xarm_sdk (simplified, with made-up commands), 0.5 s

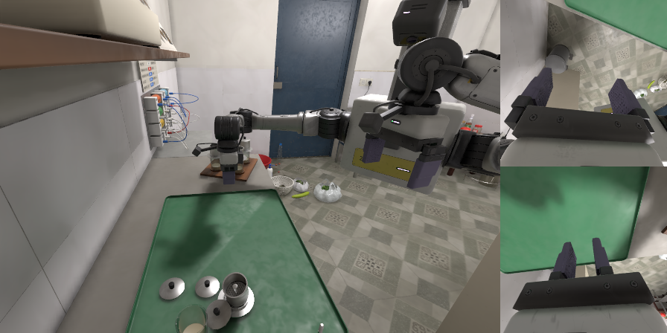R 473 -377 960, 0 0 -100, -63 -78 0, 30. L 475 71 1152, 0 0 -100, -52 -86 0, 94. Base. Camera 940 123 1329, -68 -59 -43, -66 75 2
right.set_servo_cartesian([472.7, -377.5, 959.9, 180.0, 0.1, -39.0])
right.set_gripper_position(272)
left.set_servo_cartesian([474.8, 71.1, 1152.0, -179.9, 0.1, -31.0])
left.set_gripper_position(850)
base.move(0.0, 0.0, 0.0)

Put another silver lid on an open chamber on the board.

right.set_servo_cartesian([571.3, -307.8, 931.0, 180.2, 0.0, -38.9])
left.set_servo_cartesian([474.6, 71.2, 1152.4, -180.0, 0.1, -31.0])
base.move(0.2, -0.1, 0.0)
